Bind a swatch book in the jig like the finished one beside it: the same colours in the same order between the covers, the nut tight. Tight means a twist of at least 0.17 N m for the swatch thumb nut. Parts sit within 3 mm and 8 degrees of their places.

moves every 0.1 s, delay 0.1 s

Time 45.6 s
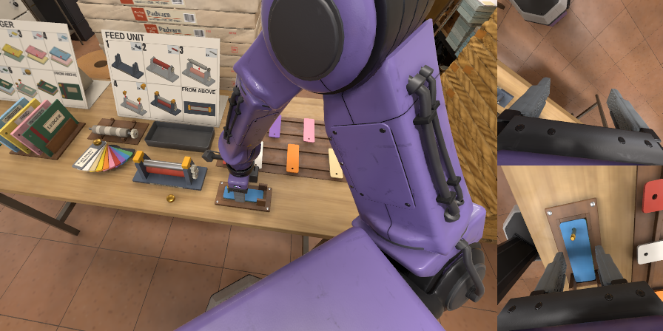C556 R496642322498600501514499599049e520510290 L372590256499600502411500455094e442499228 E473556

R514480532500488500500
R516492538500482500500
R517498538500478500500
R516500536500477500500
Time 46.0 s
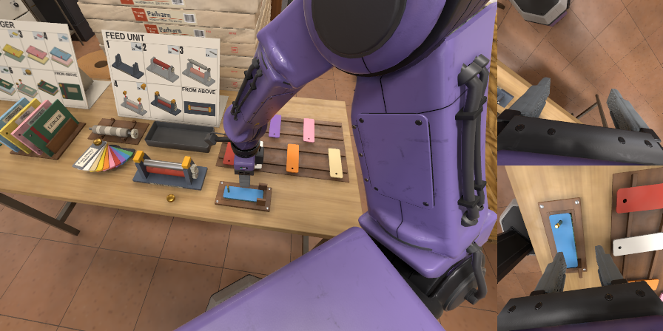C556 R499635331498600501503499600049e525509293 L371590256499600502411500455094e442499228 E473556

R515500534500476500500e521508527
R515500533500476499500e521509526
R515501534500476499500
R515501535501477500500
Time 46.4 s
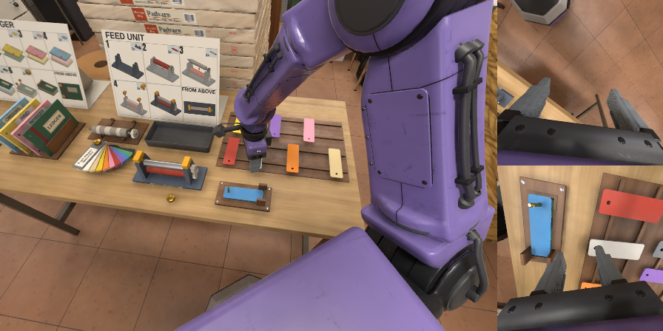C556 R505635342498600500475500597049e532511302 L371590256499600502411500455094e442499228 E473556

R515501535501477500500
R515501534501477500500
R514501534500476500500
R514502534500476500500
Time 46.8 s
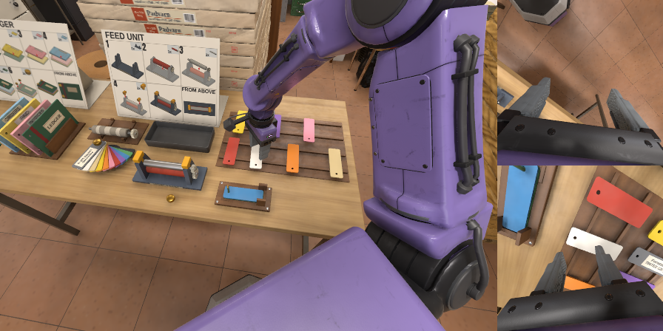C556 R510636354498600500450499586049e539515309 L371590256499600502411500455094e442499228 E473556

R514501534500476500500
R515501534501477500500
R515501534501477500500
R515500534501477500500
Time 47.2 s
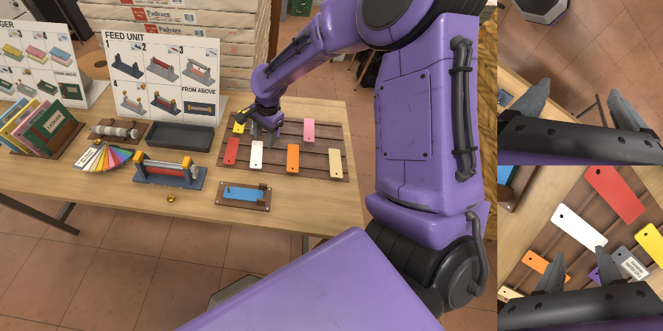C556 R516636367498600499425499566049e547522318 L371590256499600502411500455094e442499227 E473556

R514501534500476500500
R514500535500476500500
R515501535500476500500
R515503534501477500500
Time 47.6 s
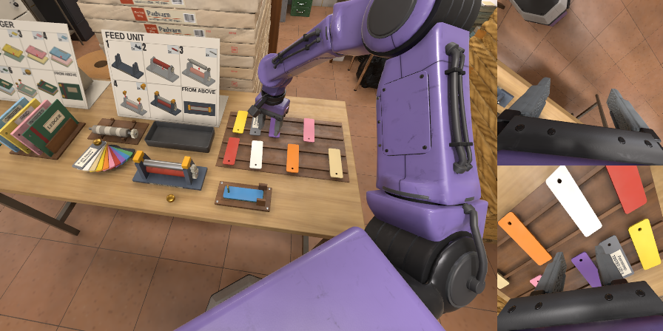C556 R521636378498600498411499546049e551527322 L371590256499600502411500455094e442499228 E473556

R515505533501478500500
R513511532501481500500
R512518529501485500500
R508524520e502529514
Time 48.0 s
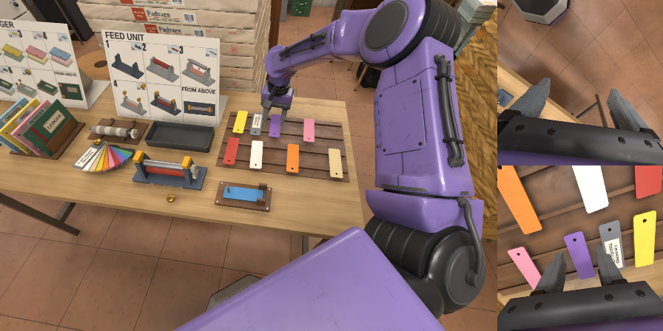C556 R526638390499600498402499521049e555535327 L371590256499600502411500455094e442499228 E473556

R505527511500496500500
R501525504
R500521501
R500515500501500500500
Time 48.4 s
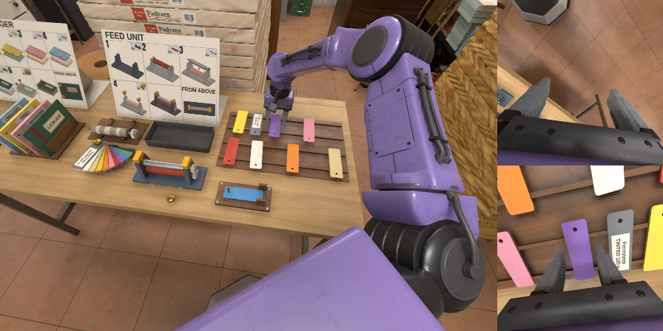C556 R528646395499600498401499514049e555544331 L371590256499600502411500455094e442499227 E473556

R500511500
hold
hold
hold
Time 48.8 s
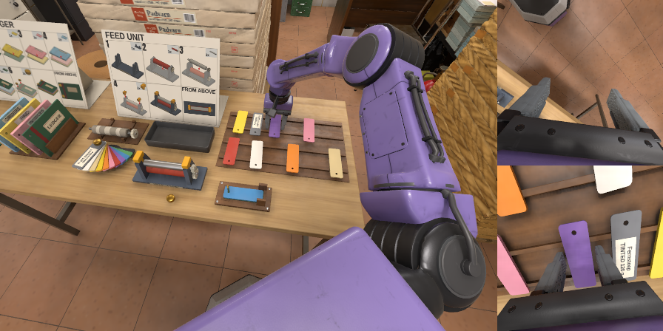C556 R528651395499600498401499513049e554547332 L371590256499600502411500455094e442499228 E473556

hold
R500500500500500500495
hold
R500500500500500500495
R500500500500500500495
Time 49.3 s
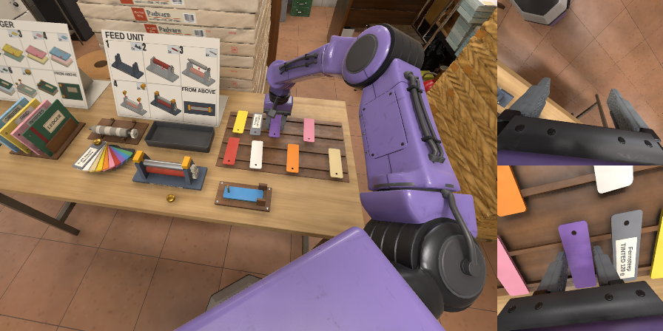C556 R528651395499600499401499514044e554547332 L371590256499600502411500455094e442499228 E473556

R500499500500500500495
R500500500500500500495
hold
R500500500500500500495
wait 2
R500494499
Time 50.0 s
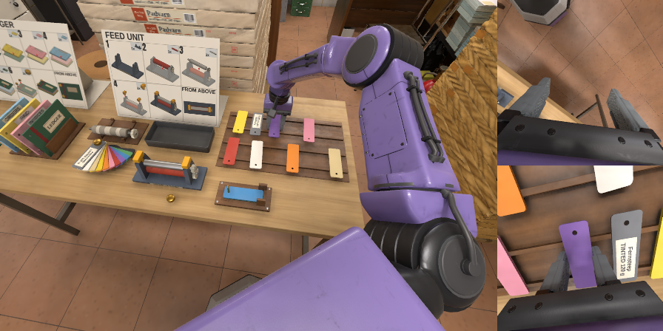C556 R528651395499600498401499514039e554547332 L371590256499600502411500455094e442499228 E473556

R500487499
R500478499
R500472497500502500500
R497468492500507500500
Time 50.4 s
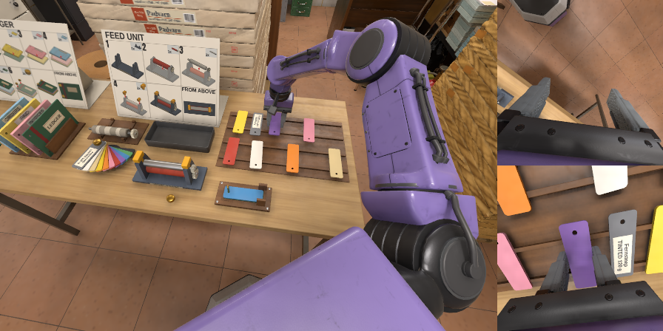C556 R528645395499600499401499514039e555543331 L371590256499600502411500455094e442499228 E473556

R494468486500514500500
R491473478500519499500
R488480471499522499500
R487488467499523500500e493473484
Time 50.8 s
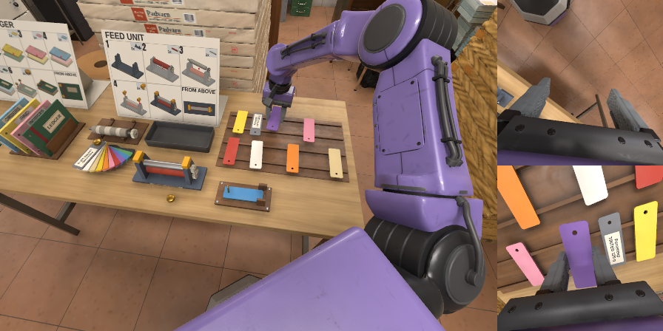C556 R526636390499600500404499529039e555535327 L371590256499600502411500455094e442499228 E473556

R486494466499523500500e492476485
R485497465500523500500
R485499465500523500500
R485498465500523500500
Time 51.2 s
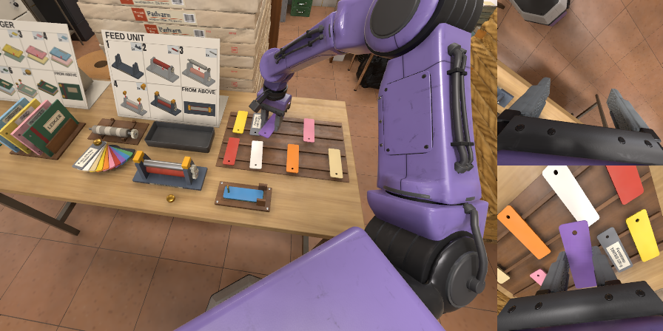C556 R521634378499600500416499554039e552526322 L371590256499600502411500455094e442499228 E473556

R485498464499523500500
R485498464499523500500
R485499464499523500500
R485499465500523500500
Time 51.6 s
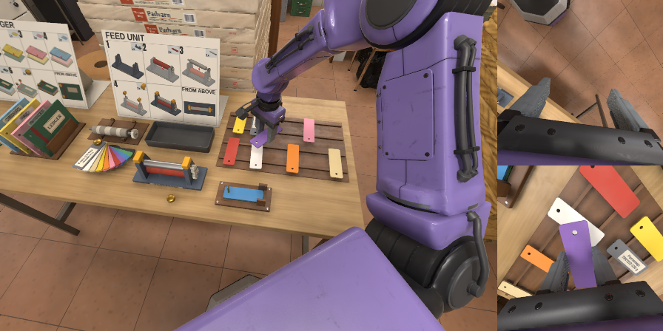C556 R515634366499600500433499575039e546519316 L371590256499600502411500455094e442499228 E473556

R485499465500523500500
R486498464500523500500
R486498464500522501500
R486498465500522501500
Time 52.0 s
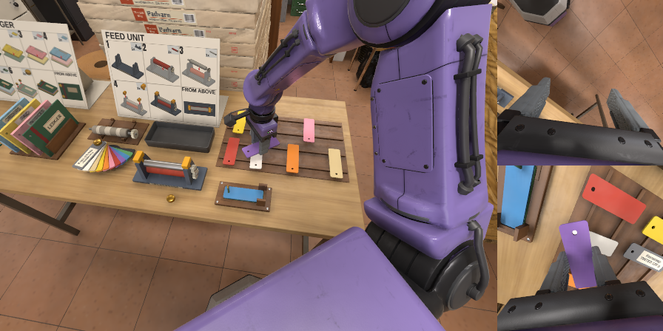C556 R510633353499600500456499590039e538514308 L371590256499600502411500455094e442499228 E473556

R486499466499523500500
R485499466499523500500e484491477
R484499465499523500500e485492476
R485498465500523500500e485492475
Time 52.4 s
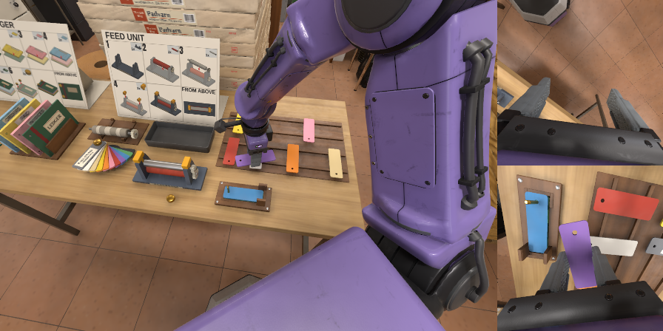C556 R504633342498600501481499598039e532510300 L372590256499600502411500455094e442499228 E473556

R485498465500522500500e484492473
R486498466500520500500
R487500468500516500500
R489502472499511500500
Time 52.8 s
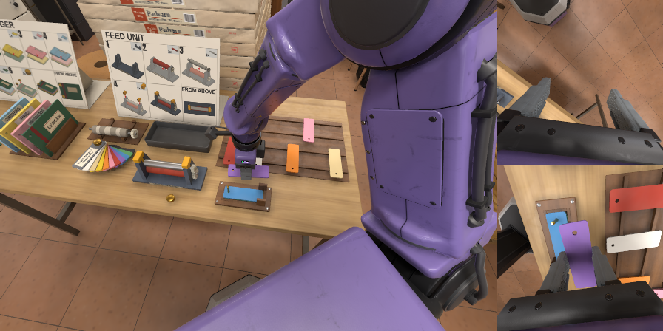C556 R499632330499600502507499600039e526508291 L371590256499600502411500455094e442499228 E473556

R491505476
R493509483
R495511490
R498511495
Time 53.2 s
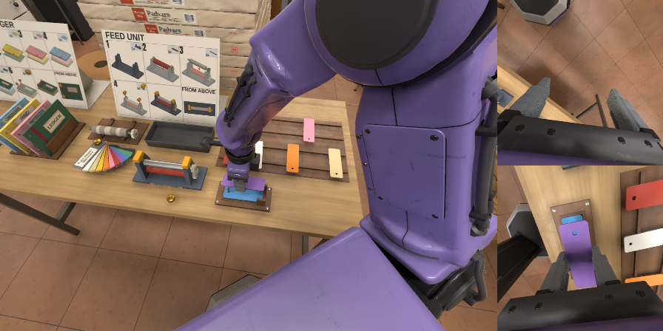C556 R496634322499600501514499599039e523507286 L371590256499600502411500455094e442499228 E473556

R499509498
R500506499
hold
hold
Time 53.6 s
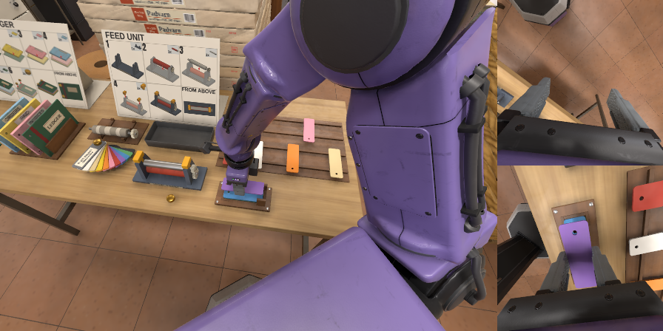C556 R495637321499600501514500599039e521509288 L371590256499600502411500455094e442499228 E473556

hold
R501500500
R501501500
R501503500
R501504500
R500504500
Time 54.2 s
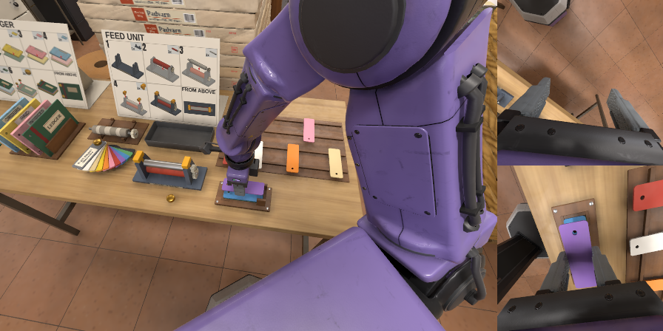C556 R496638321499600501514500599039e521509288 L371590256499600502411500455094e442499228 E473556

R500504500
R500505500
R500506500
R500507500
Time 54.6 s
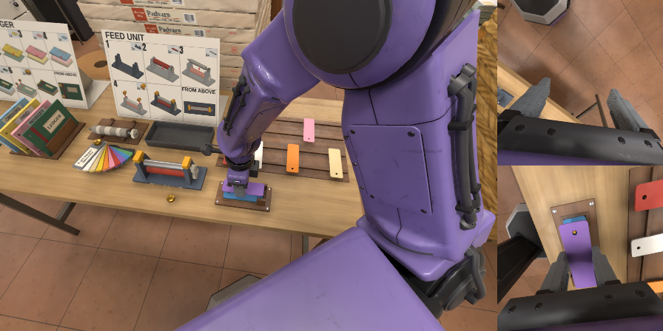C556 R496639321499600501514500599039e520510289 L371590256499600502411500455094e442499228 E473556

R500508500
R500509500
R500510500
R500510500
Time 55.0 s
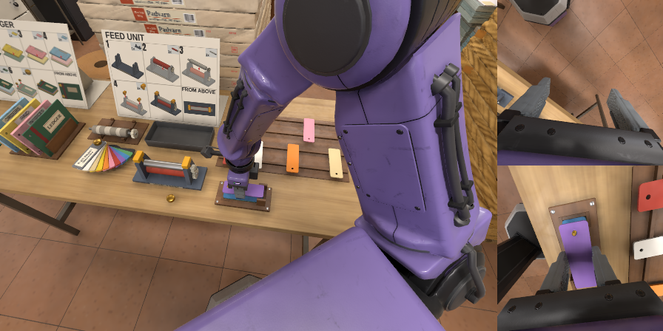C556 R496642321499600501514500599039e519511290 L371590256499600502411500455094e442499228 E473556

R499510500
R500511500
R500511500
R500509500
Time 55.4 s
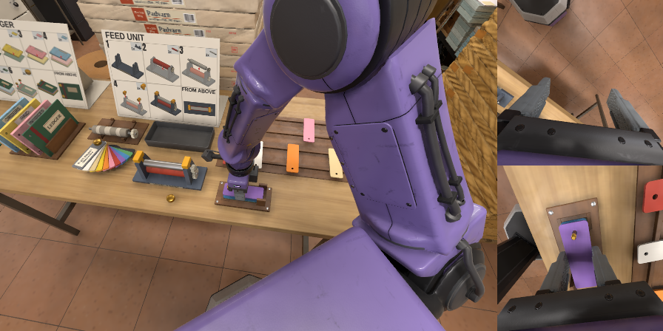C556 R495645321499600500514500599039e517513293 L371590256499600502411500455094e442499228 E473556

R500506500
hold
hold
hold
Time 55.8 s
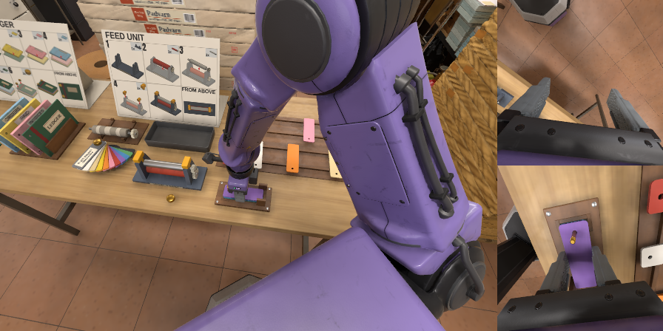C556 R495648321499600501514500599039e516515294 L371590256499600502411500455094e442499228 E473556

R500501500501500500515
R500501500500500500510
hold
hold
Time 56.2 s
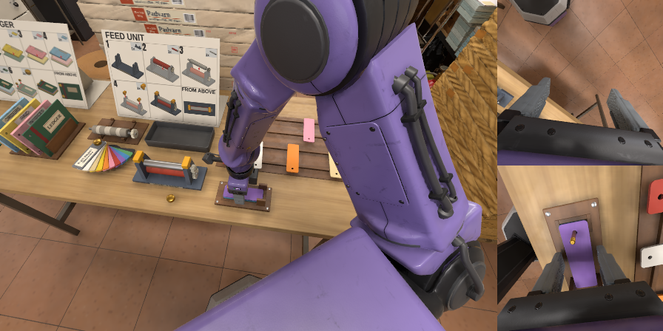C556 R495648322499600501514499599052e516515294 L371590256499600502411500455094e442499228 E473556

hold
hold
R501490500
R500481500500499500500
R499470504501497500500
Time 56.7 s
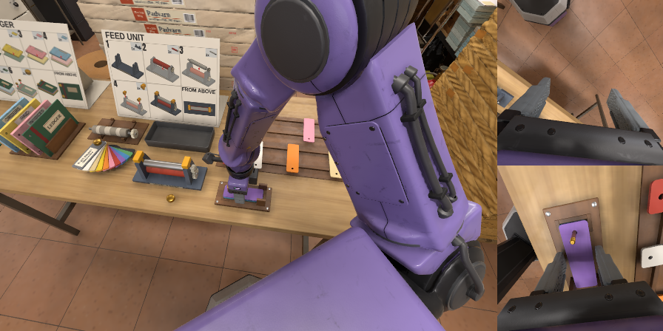C556 R495647322499600501514500599049e517513293 L372590256499600502411500455094e442499228 E473556

R498467507500494500500
R497472513500489500500
R496482518500483500500
R495492521500479500500e512501515
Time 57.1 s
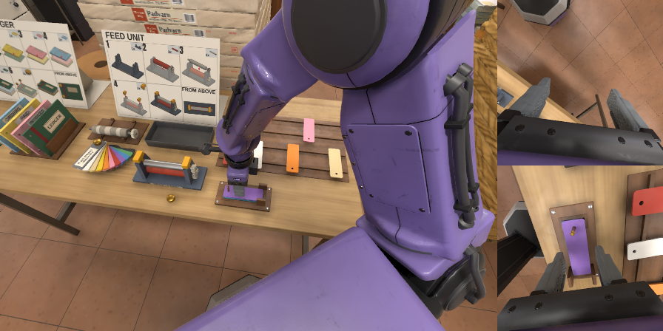C556 R495637324498600501507499600049e521509289 L371590256499600502411500455094e442499228 E473556

R495497523500477500500
R495500522500477500500
R495500523500477500500
R495500522500477500500
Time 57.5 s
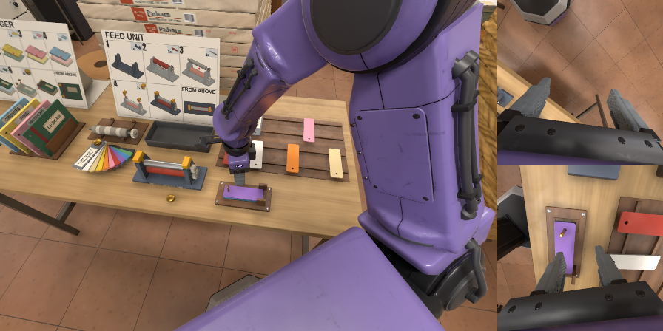C556 R493635332498600500479499598049e525511296 L371590256499600502411500455094e442499227 E473556

R495501523500477500500
R495501523500477500500
R495501523500477500500
R494501523501477500500
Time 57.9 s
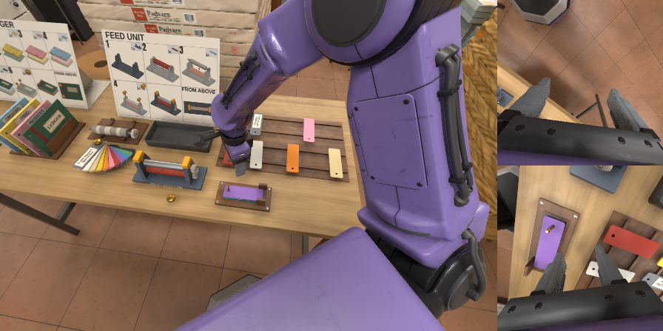C556 R492635339498600500456500590049e527513301 L371590256499600502411500455094e442499228 E473556

R494501522501477500500
R494501522500477500500
R494501522500477500500
R495501523500477500500
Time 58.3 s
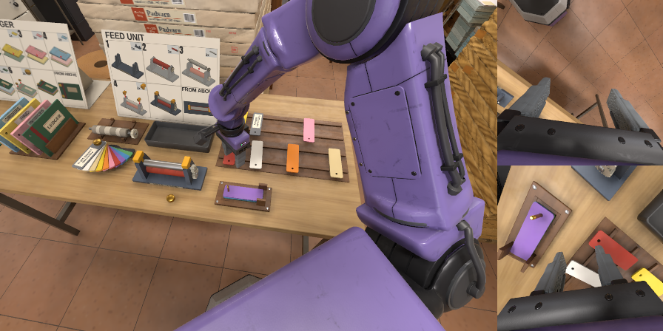C556 R491636347498600499434499575049e529517307 L371590256499600502411500455094e442499228 E473556

R495501522500477500500
R495501522500477500500
R495503522501477500500
R495506522501477500500e508517518
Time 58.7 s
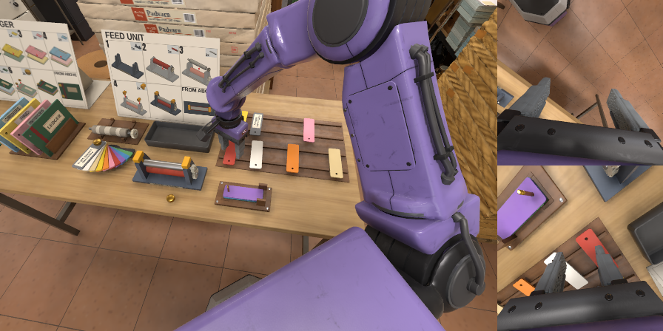C556 R489636355499600498414500551049e531522314 L371590256499600502411500455094e442499228 E473556

R495508521500477500500e507519519
R496512519500477501500
R496516515500478501500
R498521510501483500500
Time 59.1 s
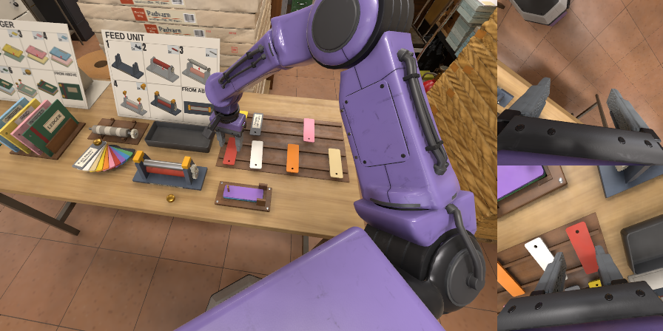C556 R488639362499600498404500529049e533528319 L371590256499600502411500455094e442499228 E473556

R498524505501490500500
R499524502500495500500
R500521500
R501515500
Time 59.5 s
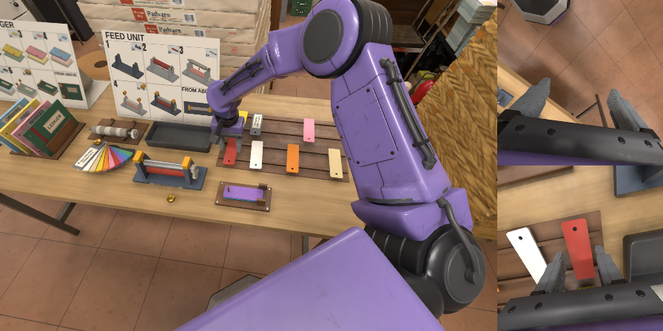C556 R487646365499600498401500514049e532534323 L371590256499600502411500455094e442499228 E473556

R501510500
R500505500
hold
hold
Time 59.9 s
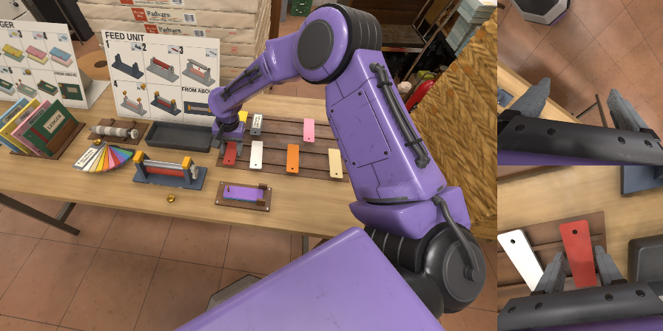C556 R487651365499600498401499513049e531536324 L371590256499600502411500455094e442499228 E473556

hold
R500501500
hold
hold
hold
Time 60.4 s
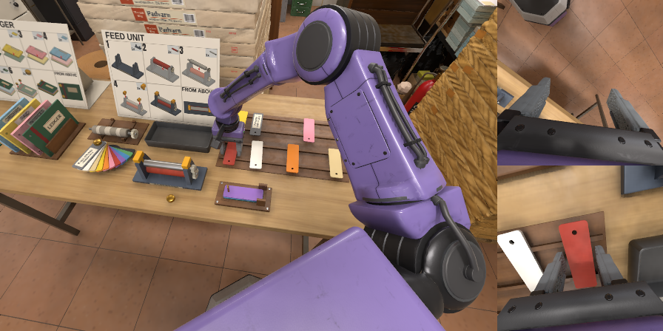C556 R487651365499600498401499513049e531537324 L371590256499600502411500455094e442499228 E473556

R500500500500500500495
hold
R500500500500500500495
R500500500500500500495
R500500500500500500495
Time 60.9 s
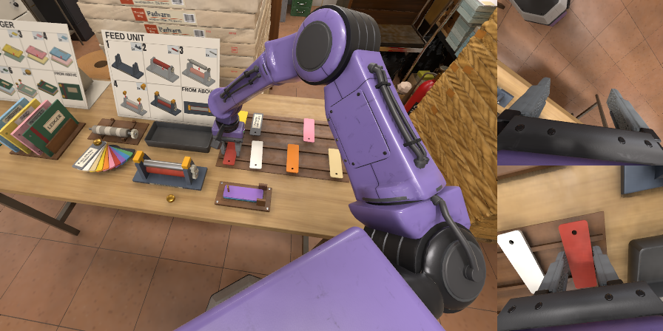C556 R487651365499600498401499513042e531537324 L371590256499600502411500455094e442499228 E473556

R500500500500500500495
hold
R500500500500500500495
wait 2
R500494500
R500487499500501500500
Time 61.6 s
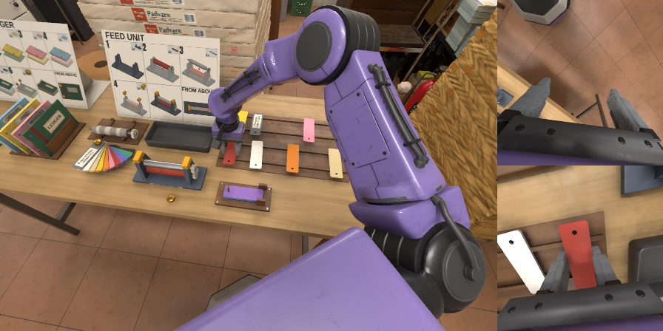C556 R487651365499600498401499513039e531537324 L371590256499600502411500455094e442499228 E473556

R500479499500505500500
R501475498500509500500
R501473497500515500500
R502475493500520500500
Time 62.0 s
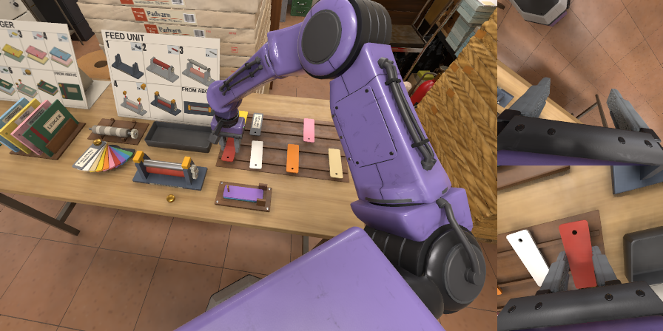C556 R487644364499600499402499520039e532533322 L371590256499600502411500455094e442499228 E473556

R503478489500523500500e502480486
R504482486500524500500
R505486482500524500500
R506489480500523500500
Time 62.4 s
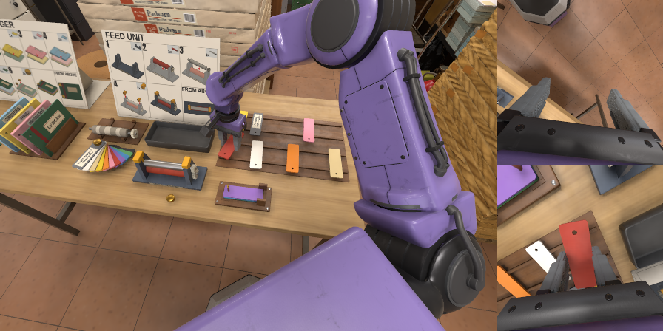C556 R488637360498600499411499545039e532526317 L372590256499600502411500455094e442499228 E473556

R506492478500523500500
R505494477499524500500
R505496477499524500500
R506498477499524500500
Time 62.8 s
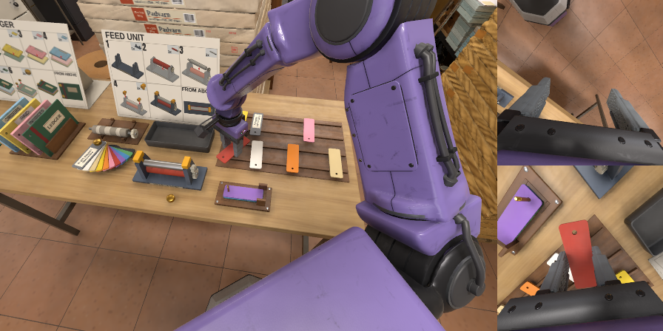C556 R490634352498600499429499570039e530518310 L371590256499600502411500455094e442499228 E473556

R506498477500524500500
R506498476500524500500
R506498476500524499500
R506498476500523500500
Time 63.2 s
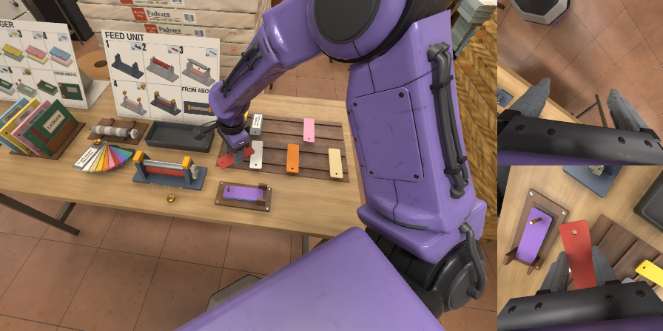C556 R491634343498600500451499587039e527514303 L371590256499600502411500455094e442499228 E473556

R506498476500523500500
R506498476500524500500e497490482
R506498476499524500500e497491482
R506499476499524500500e496492481
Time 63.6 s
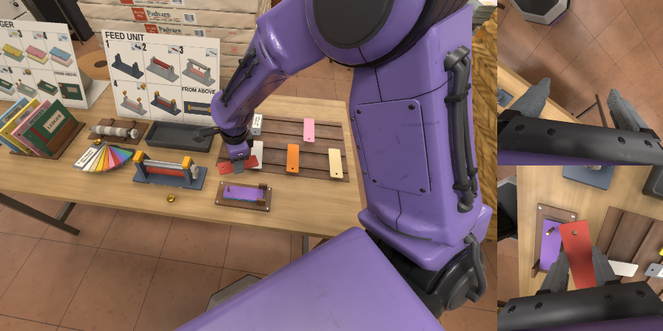C556 R493633336498600501474499597039e526511297 L371590256499600502411500455094e442499228 E473556

R506499476499523500500e495492480
R506499476500523500500e495493480
R507501476500520500500
R507503477500517500500
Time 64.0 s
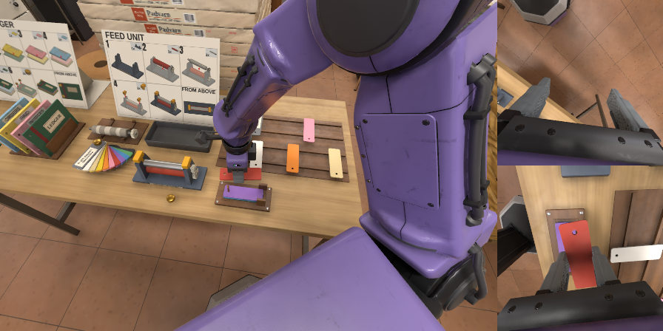C556 R494633328498600501501499600039e524508291 L371590256499600502411500455094e442499228 E473556

R505507481500511500500
R503510487
R501511493
R501509497
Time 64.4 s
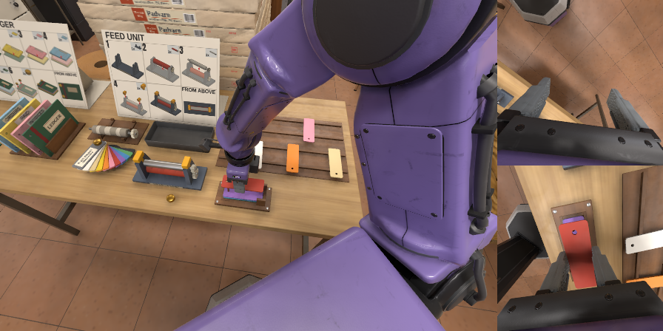C556 R495635322498600502514499599039e523507287 L371590256499600502411500455094e442499228 E473556

R500506500
hold
hold
hold
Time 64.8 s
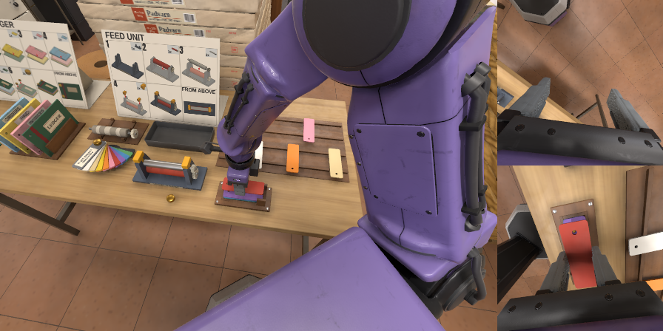C556 R496637322498600501514499599039e522508288 L371590256499600502411500455094e442499228 E473556

R500500499
R500501498
R500503498
R501504499
R501504500
R500504501
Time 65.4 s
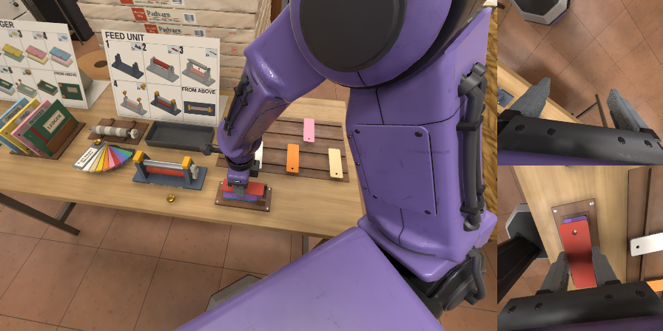C556 R496638321498600501514499599039e521509288 L371590256499600502411500455094e442499228 E473556

R500504500
R500505500
R500507500
R500509500
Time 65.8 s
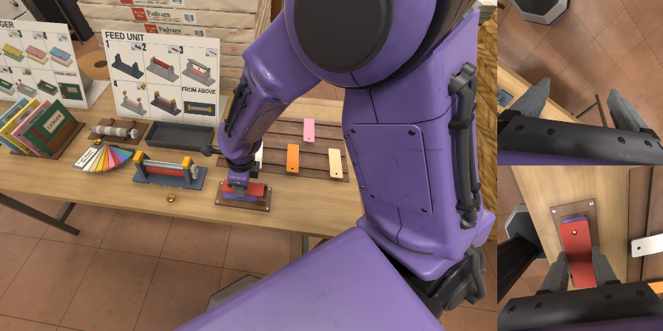C556 R496639321498600501514499599039e521510289 L371590256499600502411500455094e442499228 E473556

R500511500
R501512500
R501513500
R500512500
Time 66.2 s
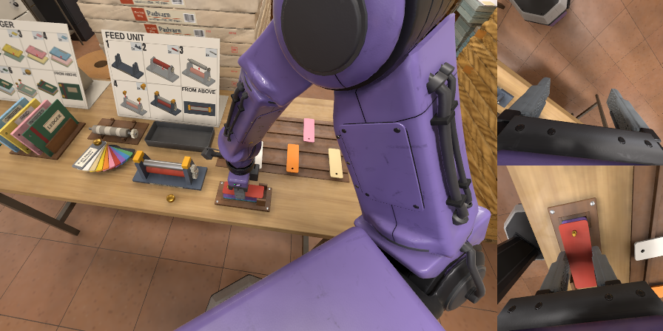C556 R496643321498600501514499599039e519512291 L371590256499600502411500455094e442499228 E473556

R500510500
R500507500
R500504500
hold
